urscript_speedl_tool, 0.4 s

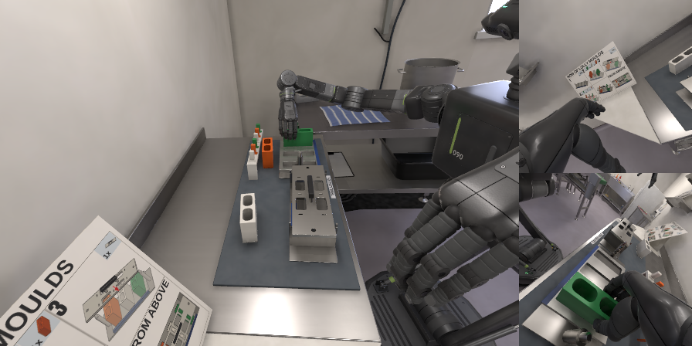R 105 458 1004, 1 100 2, -4 2 -100, 36, tips 14 18 125, 21 69 125, 4 68 125, -13 68 122, -28 65 109. L 182 231 173, 0 100 0, 99 0 11, 96, tips 15 12 123, 21 -106 124, 4 -106 125, -13 -107 122, -28 -104 102. Base. Camera 534, -4 54 84, 100 8 0

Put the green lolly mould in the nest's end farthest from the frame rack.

speedl(in_tool([0.000, 0.000, 0.000, 0.00, 0.00, 0.00]), a=5) # right
rq_move(136) # right
set_thumb([0.004, -0.016, 0.000]) # right
set_index([-0.001, 0.022, 0.000]) # right
set_middle([0.000, 0.021, 0.000]) # right
set_ring([0.000, 0.022, 0.001]) # right
set_little([0.000, 0.023, -0.002]) # right
speedl(in_tool([0.000, 0.000, 0.000, 0.00, 0.00, 0.00]), a=5) # left
rq_move(0) # left
set_thumb([0.000, 0.000, 0.000]) # left
set_index([0.000, 0.000, 0.000]) # left
set_middle([0.000, 0.000, 0.000]) # left
set_ring([0.000, 0.000, 0.000]) # left
set_little([0.000, 0.000, 0.000]) # left
set_base([0.000, 0.000, 0.000])
